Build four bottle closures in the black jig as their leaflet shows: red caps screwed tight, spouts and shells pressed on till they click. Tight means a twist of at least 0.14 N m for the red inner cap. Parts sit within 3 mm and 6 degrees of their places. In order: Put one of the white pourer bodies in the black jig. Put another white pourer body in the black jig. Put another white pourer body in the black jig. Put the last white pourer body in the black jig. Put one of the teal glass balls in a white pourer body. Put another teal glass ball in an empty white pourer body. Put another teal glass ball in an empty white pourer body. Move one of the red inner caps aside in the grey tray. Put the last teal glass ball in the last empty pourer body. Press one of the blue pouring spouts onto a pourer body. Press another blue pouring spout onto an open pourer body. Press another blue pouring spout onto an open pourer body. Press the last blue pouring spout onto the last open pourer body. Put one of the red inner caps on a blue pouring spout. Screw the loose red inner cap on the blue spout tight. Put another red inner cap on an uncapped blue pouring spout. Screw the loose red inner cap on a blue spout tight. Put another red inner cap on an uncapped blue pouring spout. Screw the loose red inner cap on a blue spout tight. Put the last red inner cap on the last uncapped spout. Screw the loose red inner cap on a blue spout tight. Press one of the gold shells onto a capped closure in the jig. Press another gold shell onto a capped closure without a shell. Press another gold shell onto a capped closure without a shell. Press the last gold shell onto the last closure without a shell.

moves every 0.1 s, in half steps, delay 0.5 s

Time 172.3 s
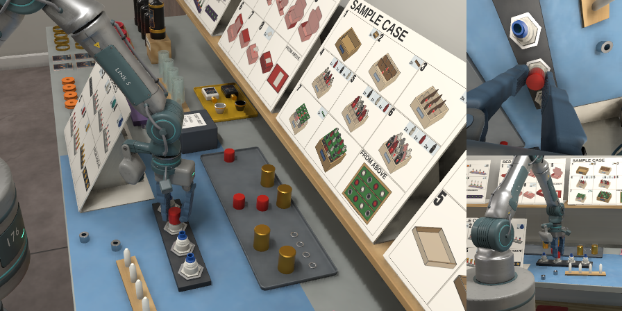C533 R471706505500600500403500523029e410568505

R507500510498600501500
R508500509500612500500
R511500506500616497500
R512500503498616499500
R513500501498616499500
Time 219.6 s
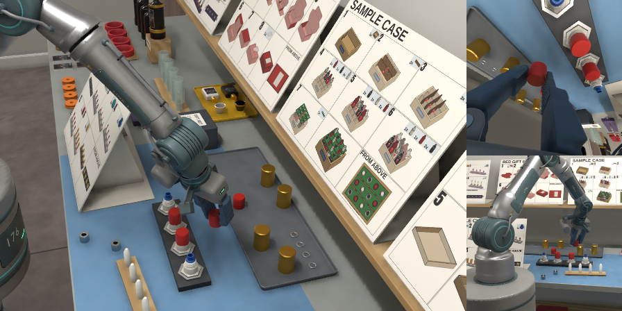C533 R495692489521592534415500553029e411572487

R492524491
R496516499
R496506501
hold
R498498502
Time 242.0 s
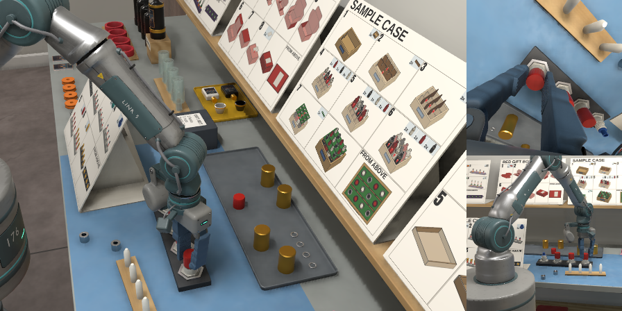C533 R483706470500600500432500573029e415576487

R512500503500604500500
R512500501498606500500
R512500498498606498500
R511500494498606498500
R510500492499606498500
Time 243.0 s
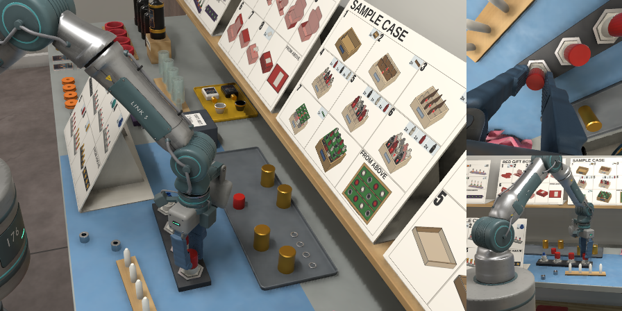C533 R488706471500600500560500580029e418579488

R495500486498608500500
R492500487496606501500
R490500489496602501500
R488500491498592501500
R489500493498570501500
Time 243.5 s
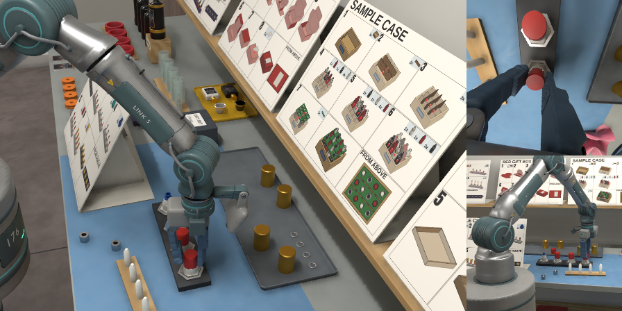C533 R489706468500600501600500496029e419580486

R491500495499546502500
R492500497499532502500
R492500498499528502500
R492500498499524502500
R499498502500492500500
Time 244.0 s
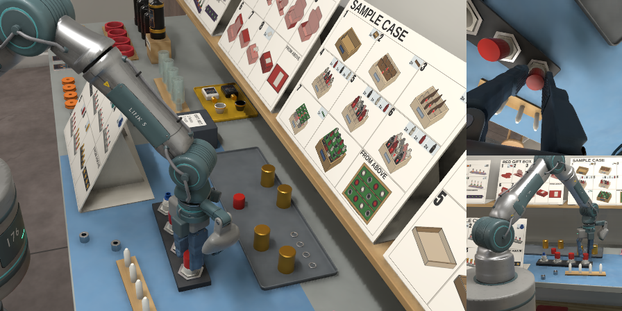C533 R488706465501600500560500420029e418580485

hold
hold
hold
hold
R497498501501500498514
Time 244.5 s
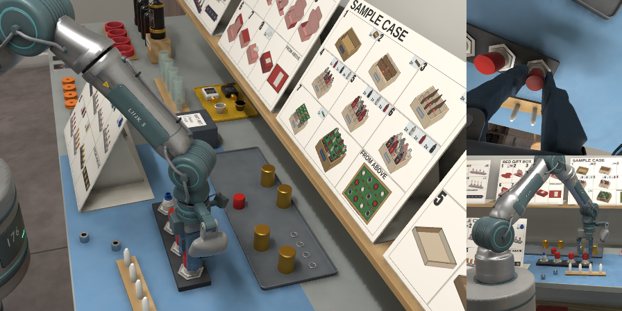C533 R487706464500600500539500408029e418580484

R497498501501500498509
hold
hold
hold
hold
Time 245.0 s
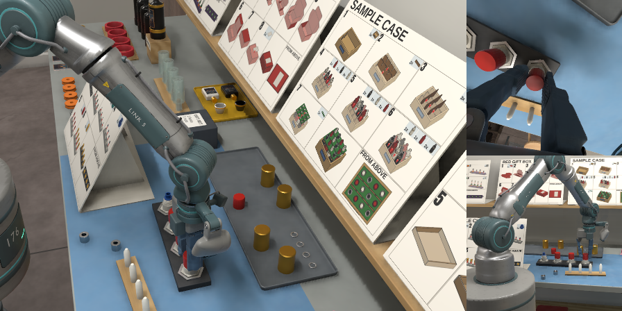C533 R487706465500600500546500411029e418580484

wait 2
R500482500
R501466498
R503454504498494499500
R503454513499486502500
R507464524499472502500
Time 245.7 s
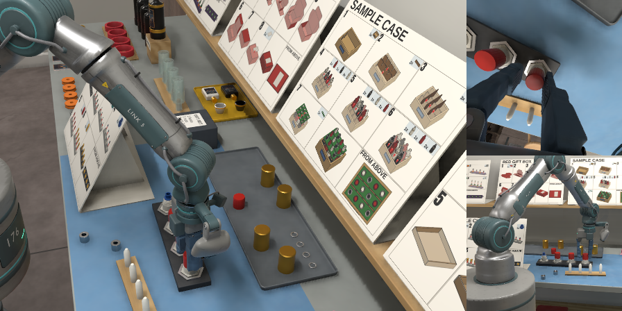C533 R487706464500600501546500411038e418579484

R509482533499460502500
R513494542499450502500
R513500548499444502500
R514502552499440501500
R514502551498438501500
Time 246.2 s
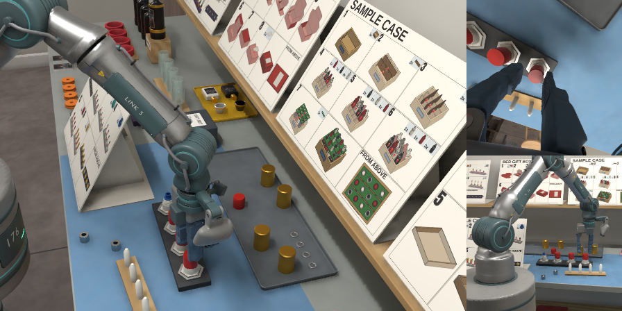C533 R488698465500600500550500413038e415576486

R516502549498438501500
R517502550498440501500
R517500549497440499500
R515500550498440499500
R515500550498440500500
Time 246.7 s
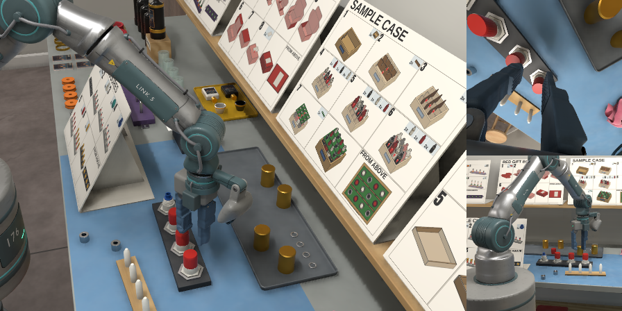C533 R492697476499600498583500444038e417576492

R516502550498440500500
R516502549498440498500
R515502548498440498500
R516500549499440497500
R518502549498440499500
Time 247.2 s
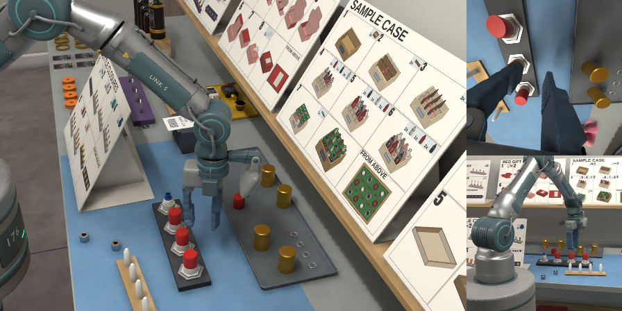C533 R497698489500600495600500497038e419578499

R516502548498440499500
R515502551500438497500
R516500550500438497500
R517500551500440497500
R516502549501440497500
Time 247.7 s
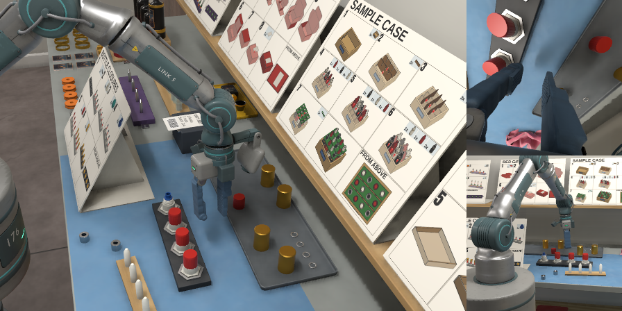C533 R501699502504600493587500550038e421579506

R515502551501440497500
R517500549501440497500
R517500549501440496500
R513502547501442496500
R512502544502448498500
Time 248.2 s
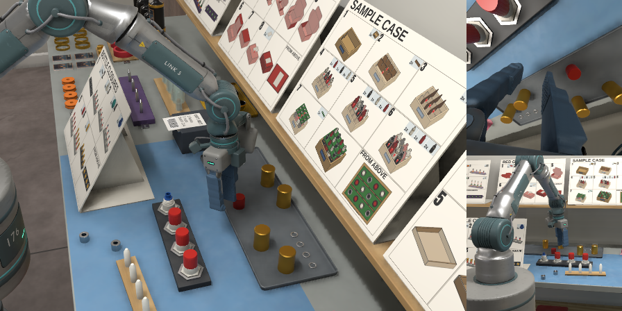C533 R506700515509599495547500588038e422581512

R512502537502456498500
R510504530502464498500
R504510517502476499500
R500516508501486498500
R499512502
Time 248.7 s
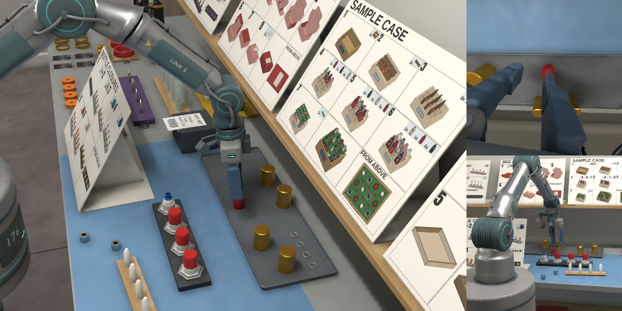C533 R511701528513599501494500600038e423584517

hold
R498496499
hold
hold
hold
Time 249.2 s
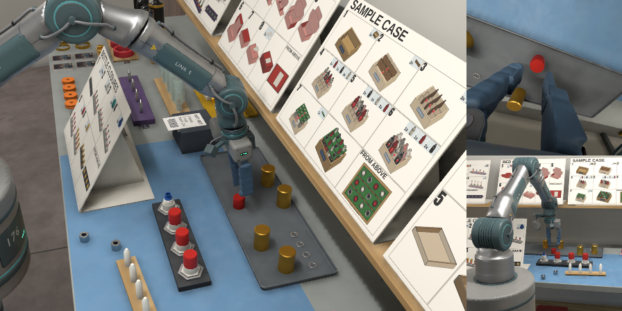C533 R513704535513599505466500594038e426588519

hold
hold
R498498495
hold
hold
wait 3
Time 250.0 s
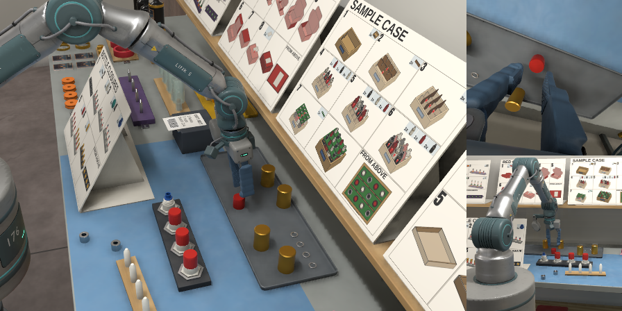C533 R513704535513599505465500594038e426588519

hold
R498506499
R496518499
R497528497
R497530497499500502500
R499526497
R499518497
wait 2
